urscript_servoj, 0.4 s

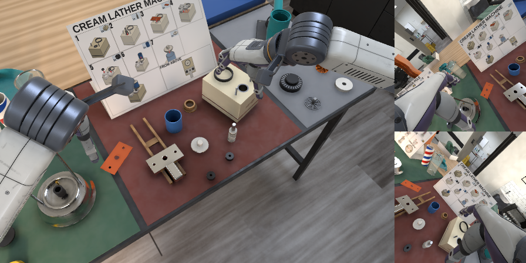R joints 82 62 -69 109 69 -69 29, 586 -271 251, 8 -3 -100, 95 29 7, 96, tips 15 -12 123, 23 106 124, 6 106 125, -10 40 66, -21 39 60. L joints 86 30 -63 99 56 -98 58, 604 103 309, 0 0 -100, -100 0 0, 96, tips 15 12 123, 21 -106 124, 4 -106 125, -13 -107 122, -28 -104 102. Torso joints 678. Camera 227 82 794, 45 -29 -84, -54 -84 0
servoj([1.4333, 1.0890, -1.2042, 1.8943, 1.2033, -1.2095, 0.5078]) # right
rq_move(0) # right
set_thumb([0.015, -0.012, 0.123]) # right
set_index([0.023, 0.106, 0.124]) # right
set_middle([0.006, 0.106, 0.125]) # right
set_ring([-0.010, 0.040, 0.066]) # right
set_little([-0.021, 0.039, 0.060]) # right
servoj([1.5082, 0.5195, -1.0953, 1.7204, 0.9826, -1.7160, 1.0095]) # left
rq_move(0) # left
set_thumb([0.015, 0.012, 0.123]) # left
set_index([0.021, -0.106, 0.124]) # left
set_middle([0.004, -0.106, 0.125]) # left
set_ring([-0.013, -0.107, 0.122]) # left
set_little([-0.028, -0.104, 0.102]) # left
set_torso([0.678])

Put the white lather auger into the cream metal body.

servoj([1.4450, 1.0774, -1.1986, 1.8795, 1.2677, -1.2756, 0.5347]) # right
set_middle([0.005, 0.106, 0.125]) # right
